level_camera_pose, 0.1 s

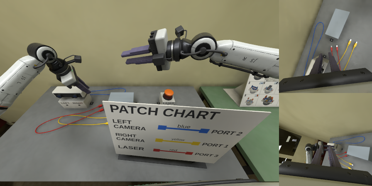R -52 174 371, -89 29 35, 37 91 17, 26. L -314 387 404, 12 95 27, 52 17 -84, 26. Base. Head -4 46. Camera 557, 0 72 70, 100 0 0
R487544343411529535537591517026 L422597351512595527552517416026 B500500500 E500500

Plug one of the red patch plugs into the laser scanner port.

R487557341416542534549586513026 L430605348511596526553516417026 E500499
